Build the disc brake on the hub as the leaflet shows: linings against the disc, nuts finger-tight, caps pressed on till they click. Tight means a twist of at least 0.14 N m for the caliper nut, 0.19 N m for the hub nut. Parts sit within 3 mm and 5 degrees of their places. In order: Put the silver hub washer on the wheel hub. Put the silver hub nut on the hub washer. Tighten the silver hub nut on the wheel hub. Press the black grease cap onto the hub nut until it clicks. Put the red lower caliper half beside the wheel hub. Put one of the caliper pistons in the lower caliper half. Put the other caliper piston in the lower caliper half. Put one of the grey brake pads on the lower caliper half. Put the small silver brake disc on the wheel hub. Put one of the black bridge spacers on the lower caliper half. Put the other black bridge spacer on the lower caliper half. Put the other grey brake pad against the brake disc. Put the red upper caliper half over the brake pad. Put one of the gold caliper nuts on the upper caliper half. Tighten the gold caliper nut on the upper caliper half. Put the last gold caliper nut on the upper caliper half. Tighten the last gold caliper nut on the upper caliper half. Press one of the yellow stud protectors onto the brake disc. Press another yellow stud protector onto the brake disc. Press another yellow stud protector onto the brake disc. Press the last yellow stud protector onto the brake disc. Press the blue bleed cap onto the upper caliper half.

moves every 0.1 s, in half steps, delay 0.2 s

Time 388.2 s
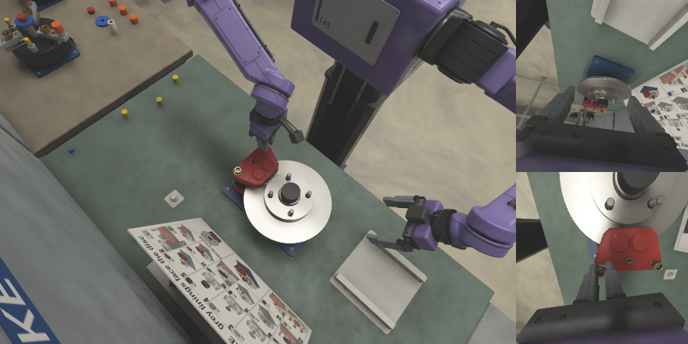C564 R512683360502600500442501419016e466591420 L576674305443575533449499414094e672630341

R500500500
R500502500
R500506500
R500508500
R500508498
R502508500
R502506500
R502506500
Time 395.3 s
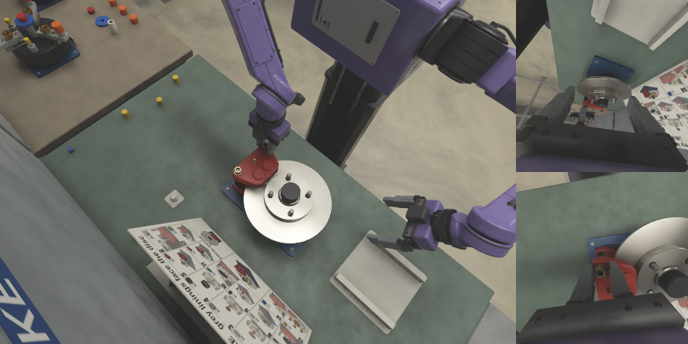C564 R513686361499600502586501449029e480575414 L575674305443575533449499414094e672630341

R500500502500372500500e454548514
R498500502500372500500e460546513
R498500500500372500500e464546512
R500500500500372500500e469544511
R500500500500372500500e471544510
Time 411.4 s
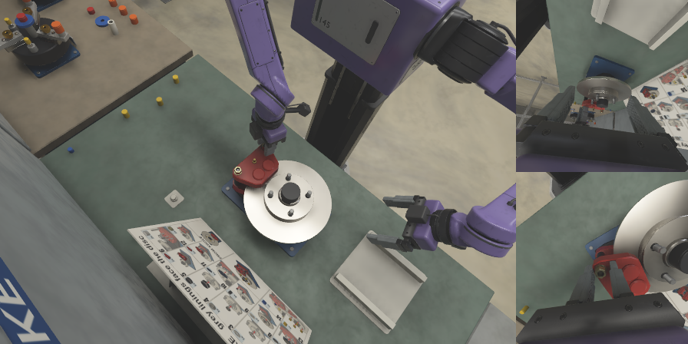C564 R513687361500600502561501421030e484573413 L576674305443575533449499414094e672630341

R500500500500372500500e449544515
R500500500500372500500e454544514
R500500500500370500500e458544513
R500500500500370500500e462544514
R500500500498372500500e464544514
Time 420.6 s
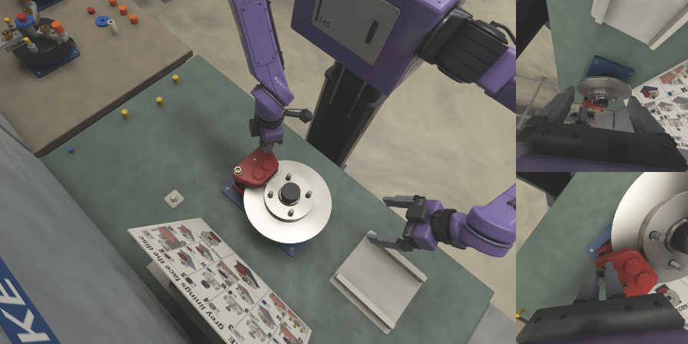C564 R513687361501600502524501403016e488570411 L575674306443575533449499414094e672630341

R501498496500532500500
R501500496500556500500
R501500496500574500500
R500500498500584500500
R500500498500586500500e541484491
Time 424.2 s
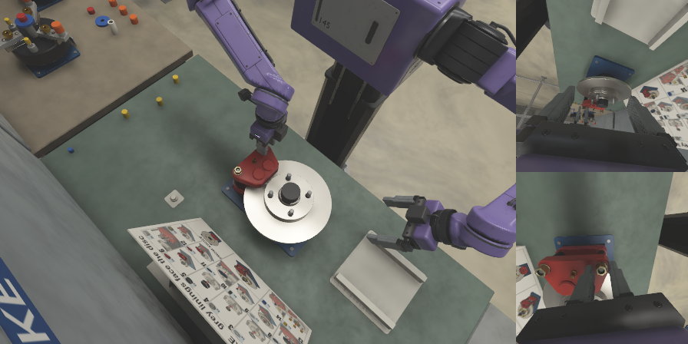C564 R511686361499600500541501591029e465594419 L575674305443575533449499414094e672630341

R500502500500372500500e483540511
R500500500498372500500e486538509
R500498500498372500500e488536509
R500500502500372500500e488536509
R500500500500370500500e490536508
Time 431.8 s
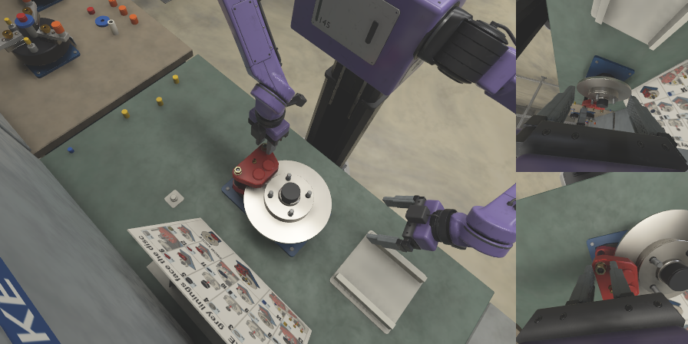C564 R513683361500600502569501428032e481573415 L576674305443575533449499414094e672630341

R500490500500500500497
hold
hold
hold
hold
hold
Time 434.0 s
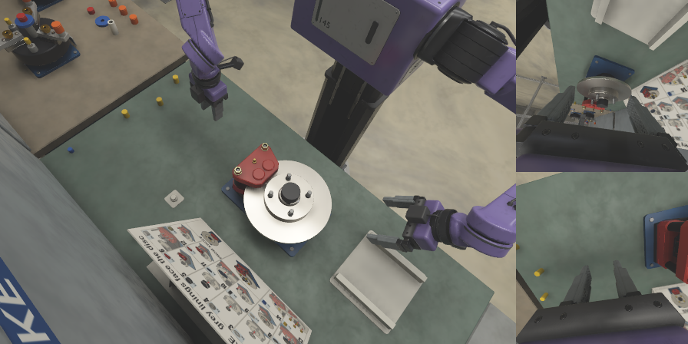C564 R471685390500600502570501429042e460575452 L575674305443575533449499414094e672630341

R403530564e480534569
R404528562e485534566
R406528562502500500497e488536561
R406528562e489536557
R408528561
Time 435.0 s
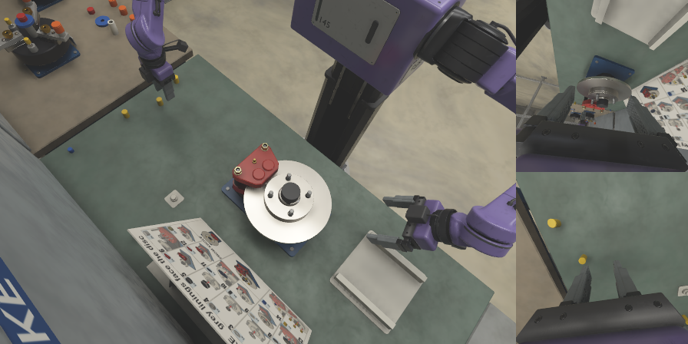C564 R433698415501600501571500429042e454590475 L575674306443575533449499414094e672630341

R465552527e492534500
R470546524e492530498
R478534517e495522497
R485524511
R493512505500500502500
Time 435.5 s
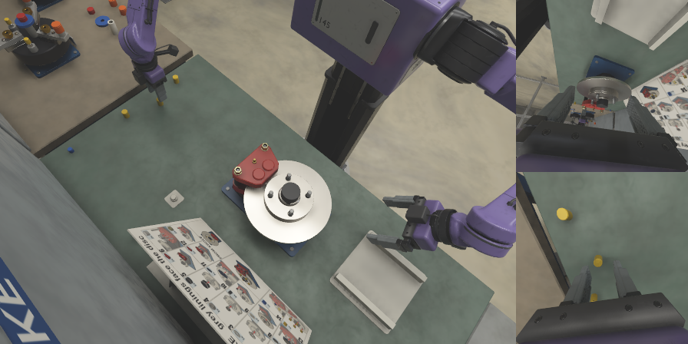C564 R426708421501600502571501429042e453597475 L575674306443575533449499414094e672630341

hold
hold
hold
R502502500
R502506500500500500497
R502512500500500500507
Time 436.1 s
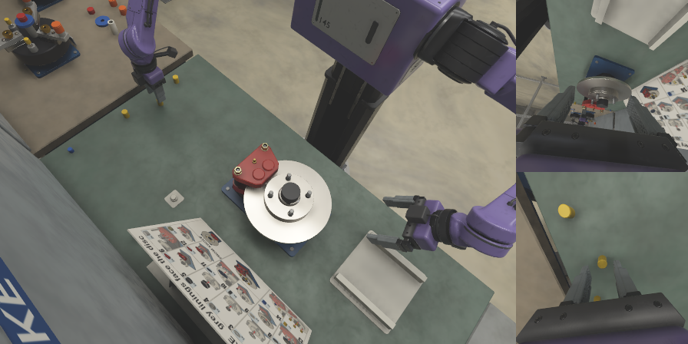C564 R425710422500600502571501429042e452597474 L575674305443575533449499414094e672630341

R500520502500500500495
R500528502
R502534502500500500497
R502534500
R502530500
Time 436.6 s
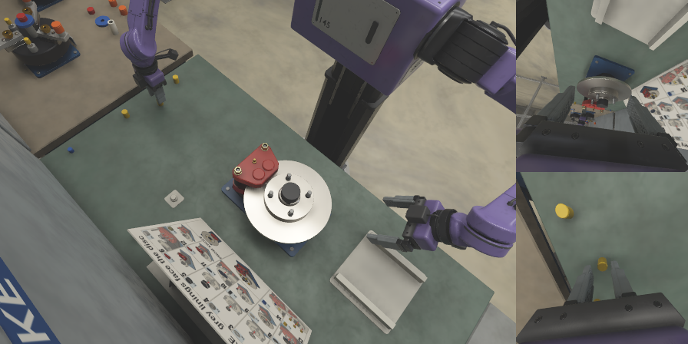C564 R425714422500600502571501429031e452599472 L575674305443575533449499414094e672630341

R502524500
R502516500
hold
R500502500500500500503
hold
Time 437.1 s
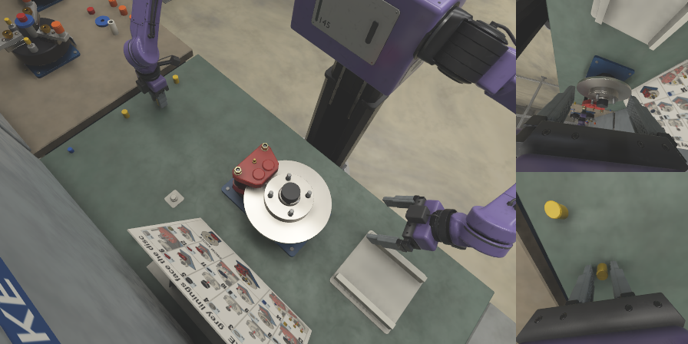C564 R425719422500600502571501429031e451602470 L575674305443575533449499414094e672630341

R500500500500500500466
hold
hold
hold
hold
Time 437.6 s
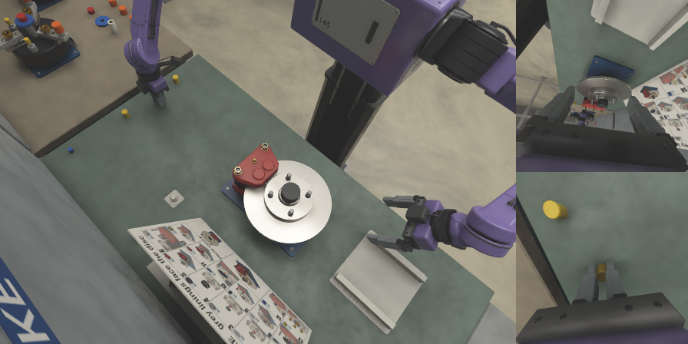C564 R425719422500600502571501429018e451602470 L575674305443575533449499414094e672630341

hold
Re500508510
Re500516518
Re500522525
R500498502
R500492500
R500482498
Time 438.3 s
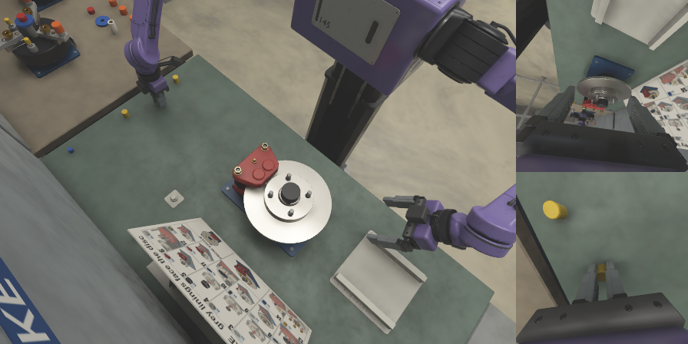C564 R425719422500600502571501429018e451604473 L575674306443575533449499414094e672630341

R504468493
R512454484500496500500
R525444473500494500500
R538438461500490500500
R550436450500486500500
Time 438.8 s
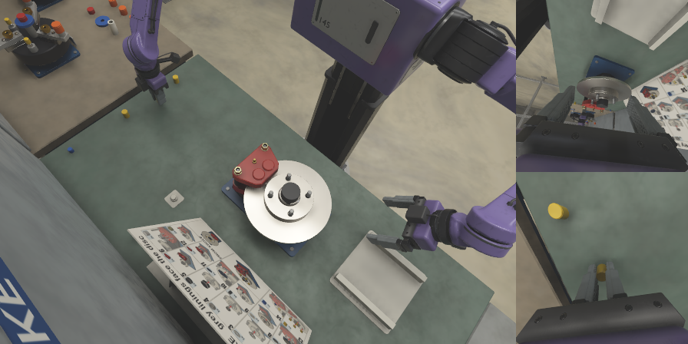C564 R427712420500600501572501430018e452601475 L575674306443575533449499414094e672630341

R561436442500484500500e506466485
R568434436502484498500e505464479
R571436434500484498500
R571436432500482498500
R569438432500482500500
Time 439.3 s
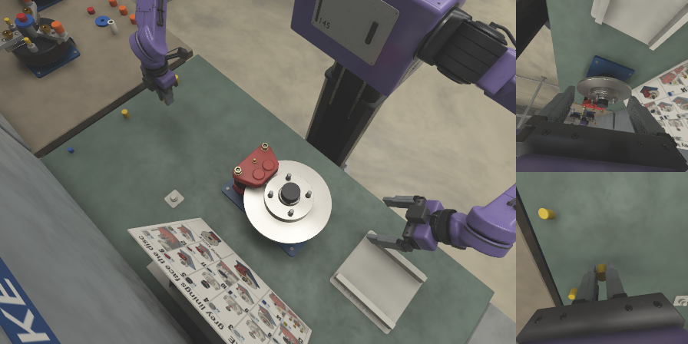C564 R439699408499600502579501438018e453593472 L575674305443575533449499414094e672630341

R569438432500482500500e508462455
R569438432500482500500e508464455
R569438432500482498500e511466453
R569438432500484498500e514464450
R570440430500484500500e517466444
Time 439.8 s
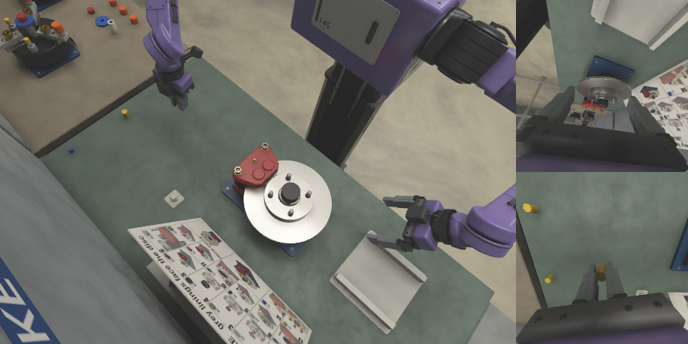C564 R453685394499600502586502449018e455585462 L575674305443575533449499414094e672630341

R572448428500482500500e518470439
R575460425500482500500e520476433
R577472423500482498500e521484425
R582486420498482498500e524490415
R582494418498482500500e526496412
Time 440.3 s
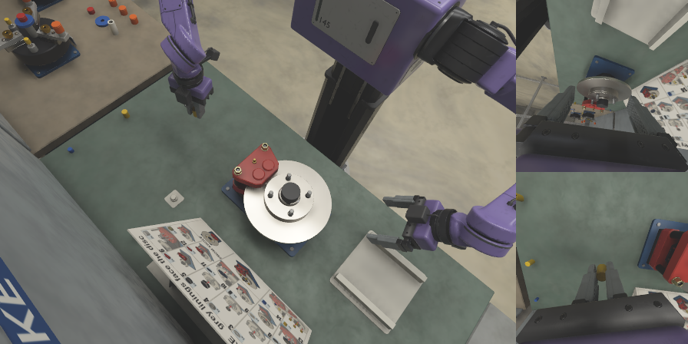C564 R468675378499600502592502460018e459579449 L576674305443575533449499414094e672630341

R582498418498482500500e530502413
R580498418498484500500e532508413
R582498418498484500500e536510416
R584498419498482500500e542512417
R585496417498482500500e546516418
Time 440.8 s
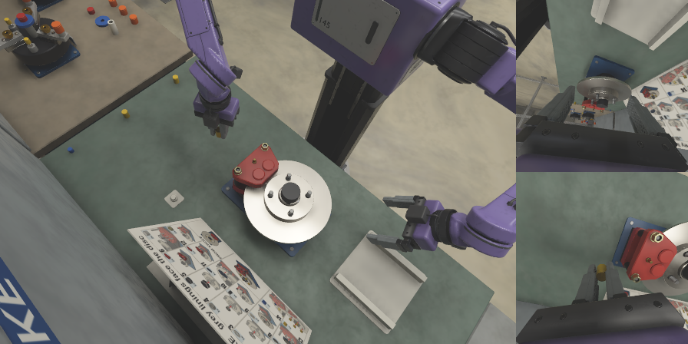C564 R485674361499600502596502472018e465579430 L575674305443575533449499414094e672630341

R585496417498482500500e549520419
R585498417500482500500e553524422
R585498417498482500500e559526423
R583498416498482500500e562530428
R579496416498482500500e565534431
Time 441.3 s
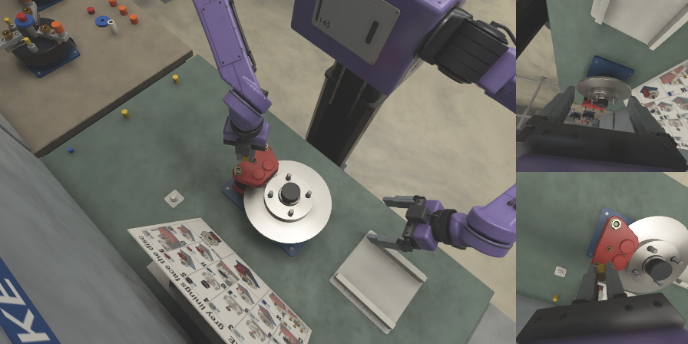C564 R502674344499600502599502485018e476583413 L575674305443575533449499414094e672630341

R579498418498484500500e564544435
R576498421498484500500e565548439
R572502426498484500500e568550444
R563506432498486500500e568546452
R547514445e560544461
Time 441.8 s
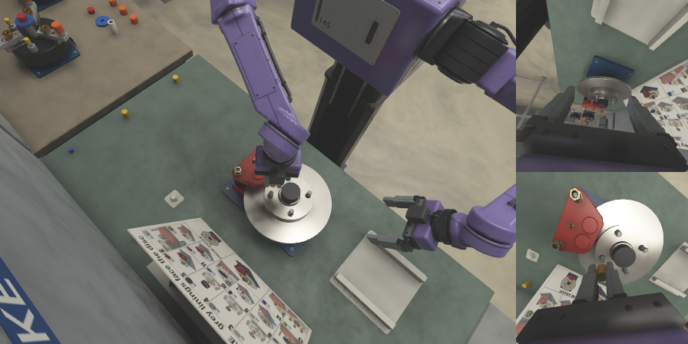C564 R519674327499600502600501497018e489592399 L576674305443575533449499414094e672630341

R534522459498494502500e550540470
R521530470
R516532477
R512532482
R511526488e512534491
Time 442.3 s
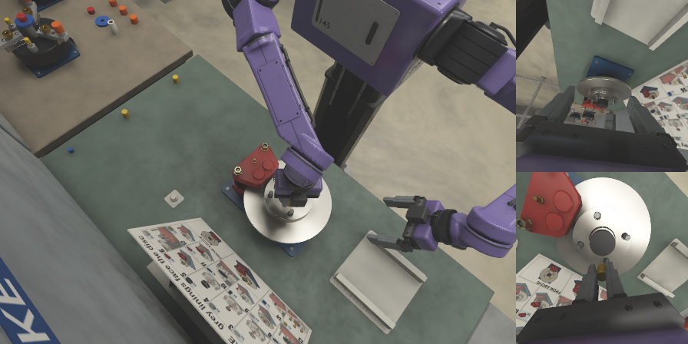C564 R526678318499600501600501502018e500600393 L576674305443575533449499414094e672631341

R508520492e506530493
R505512495e501522496
hold
hold
hold
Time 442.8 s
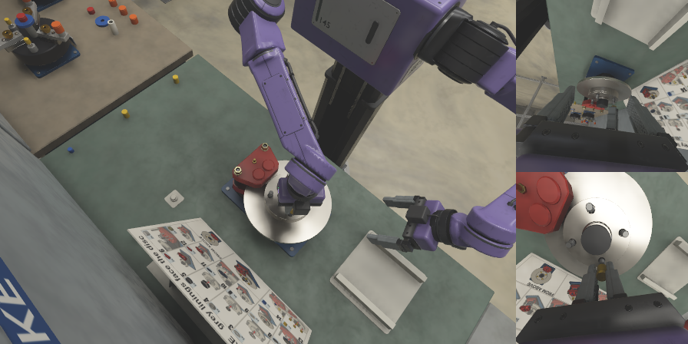C564 R528682316499600501600501502018e502606391 L575674305443575533449499414094e672630341

R500502500
R500504502
R500508502
R500510502
R500514502
R502516500
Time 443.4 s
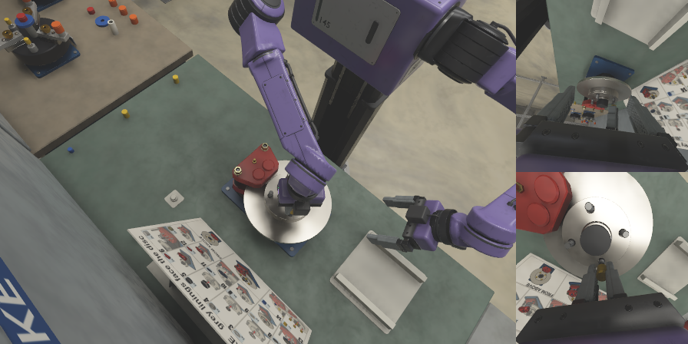C564 R528683316498600501600502502018e502606391 L576674305443575533449499414094e672630341

R500516500
R500518500
R500522500
R500520498
R500510500e496514499
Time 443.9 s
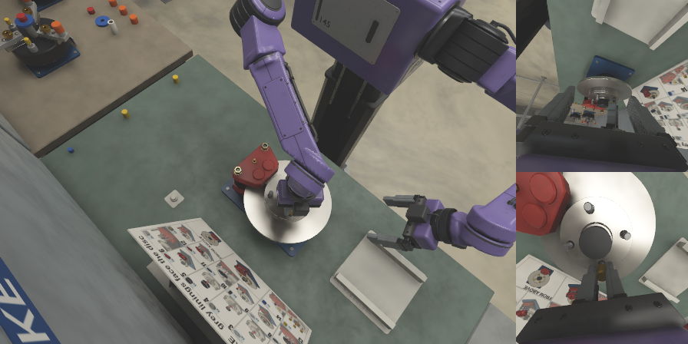C564 R528687316498600501600502502018e502608391 L576674306443575533449499414094e672630341

R500506500e496512501
hold
hold
hold
hold
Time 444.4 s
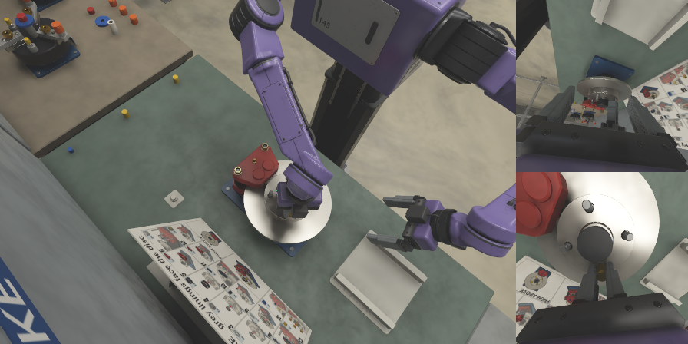C564 R528688316498600501600502502018e502610391 L575674305443575533449499414094e672630341

R500502500
R500506500
R500508500
R500510500
R500510500
R500512500e500516500 Le498500500
R500514500
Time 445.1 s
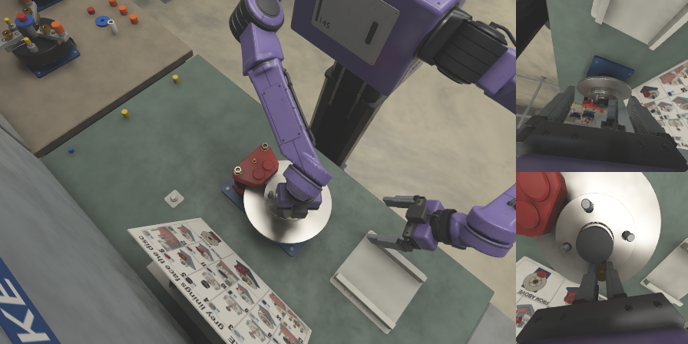C564 R528690316499600501600501502018e502611391 L575674305443575533449499414094e672630341

R500516500
R500518500
R500518498
R500520498
hold
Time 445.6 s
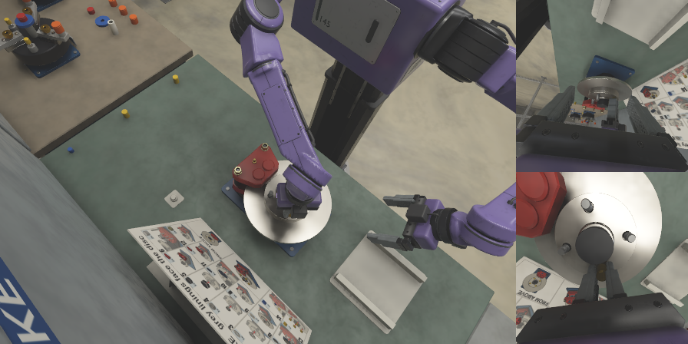C564 R528690316498600501600502502018e502612391 L576674306443575533449499414094e672630342

hold
R502514498
R502510498
R502504498
R502500498e498506502
hold
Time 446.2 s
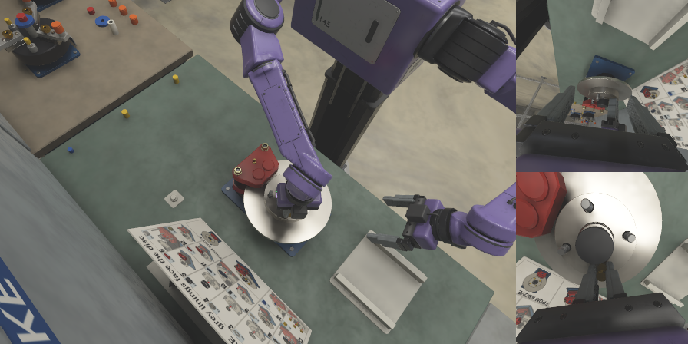C564 R528690316498600501600502502018e502612391 L575674306443575533449499414094e672631342

hold
hold
hold
R502500498500500500509
hold
R502500498500500500509
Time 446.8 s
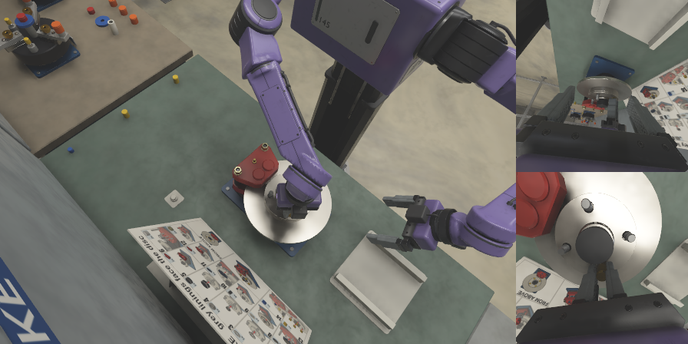C564 R528690316498600501600502502018e502613391 L575674306443575533449499414094e672630341

R502500498500500500509
R502500498500500500509
R502500498500500500509
R502500498500500500509
hold
R502500498498500500509
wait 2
R502500498500500500509
hold
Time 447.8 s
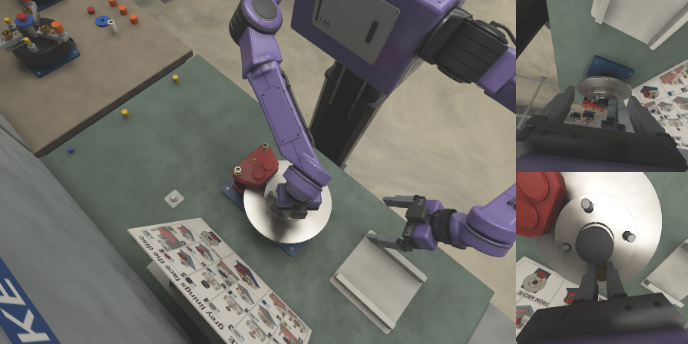C564 R528690316498600501600502502019e502613391 L575674306443575533449499414094e672630342

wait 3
R502498498
R502496498
hold
R500494498
R502492498
R502490498
R502490498500500500509
R502490498
R502494500
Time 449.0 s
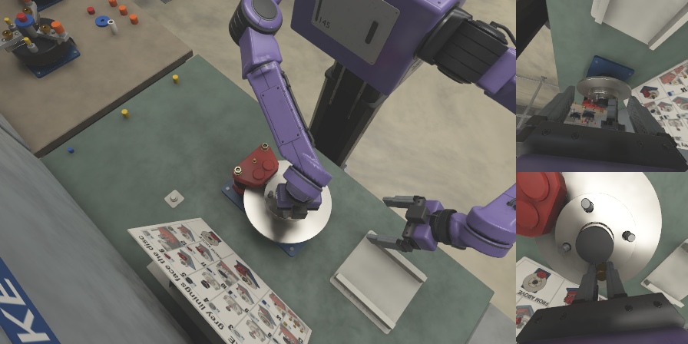C564 R528689316498600501600502502019e502612391 L575674305443575533449499414094e672630342

R500494498
R500494498
hold
hold
hold
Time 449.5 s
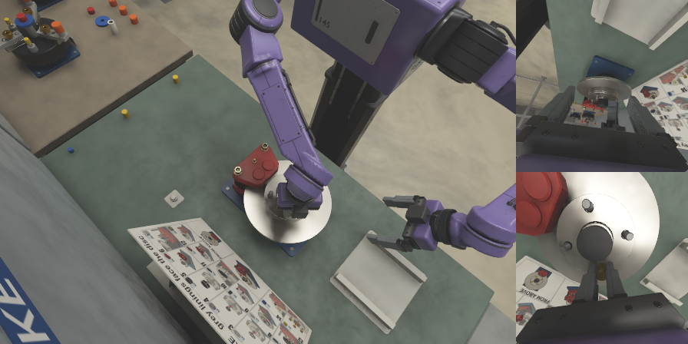C564 R528688316498600502600502502019e502612391 L575674305443575533449499414094e672630342

hold
R502498500498500500490
hold
R502494500
R500490500
R500482500
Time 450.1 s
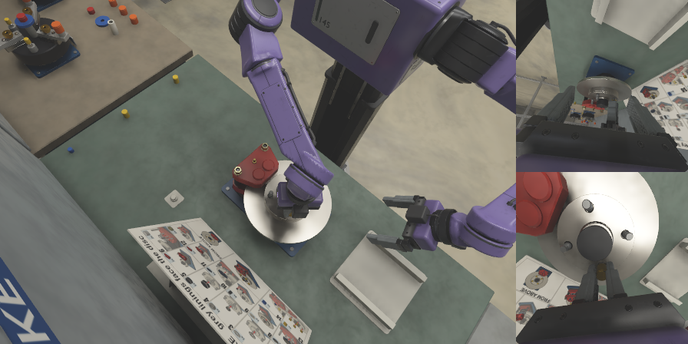C564 R528688316498600501600502502018e501611391 L575674305443575533449499414094e672630342

R500478500
R500476500
R500480500
hold
hold
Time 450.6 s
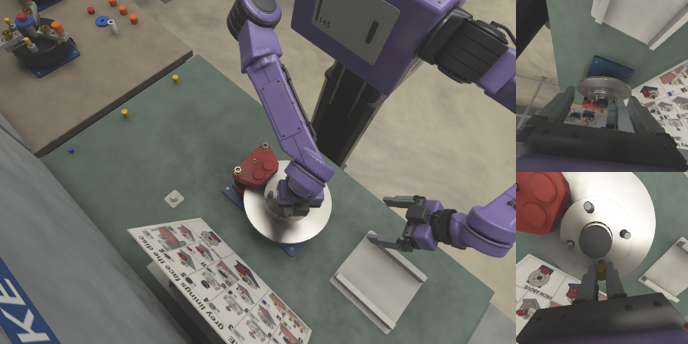C564 R528684316498600501600502502018e501609392 L575674305443575533449499414094e672630342

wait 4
R500500502
R500504502
R500506502
R500510502
R500512502
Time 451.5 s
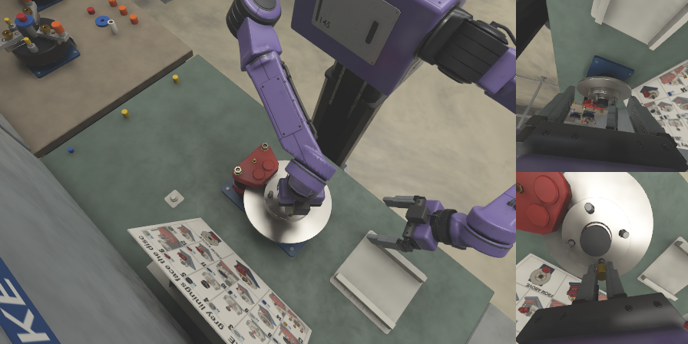C564 R528683316498600501600502502018e500609392 L576674305443575533449499414094e672630342

R500516500
R500516500
R500516500
R500512502
R500510502
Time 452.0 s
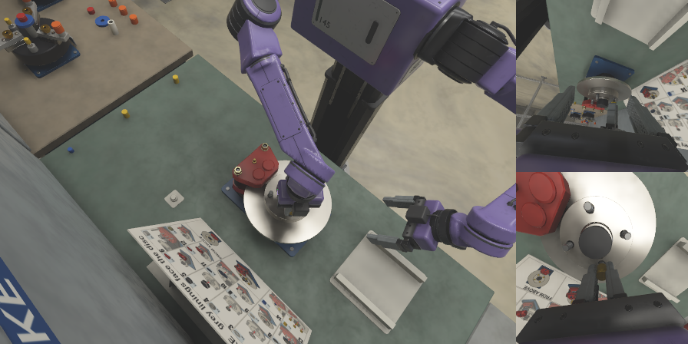C564 R528686316498600501600502502018e501610391 L575674305443575533449499414094e672630342

R500506500
R500504500
hold
hold
hold
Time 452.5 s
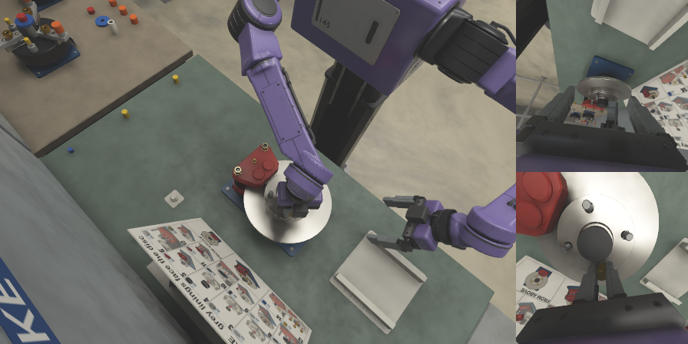C564 R528688316498600501600502502018e501611391 L576674305443575533449499414094e672630342

R500502500
hold
hold
R500502500
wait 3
R500502502
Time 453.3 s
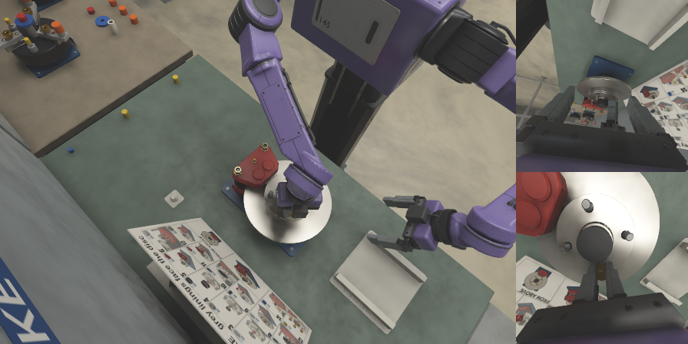C564 R528689316498600501600502502018e501611391 L575674305443575533449499414094e672630342

hold
hold
R500502500
hold
R500500500
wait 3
R500502500
hold
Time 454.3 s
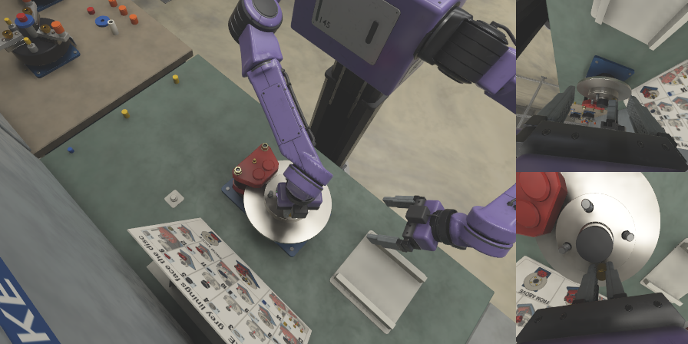C564 R528689316498600501600502502018e501611391 L576674305443575533449499414094e672630342

R500504500
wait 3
R500502500
R500504500
hold
hold
R500506500
hold
